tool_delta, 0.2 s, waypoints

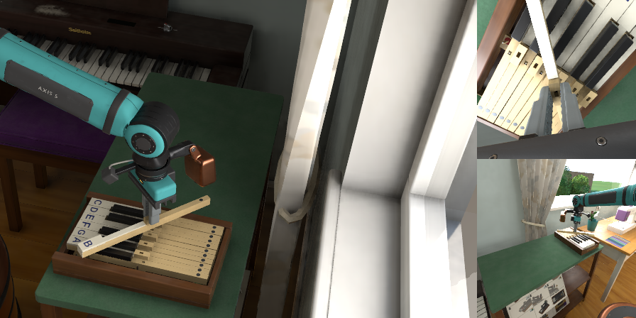R -88 1025 1009, 0 100 0, -58 0 82, 12. Camera 1137, 6 65 76, 100 -9 0

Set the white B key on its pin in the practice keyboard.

R527476499500500538489
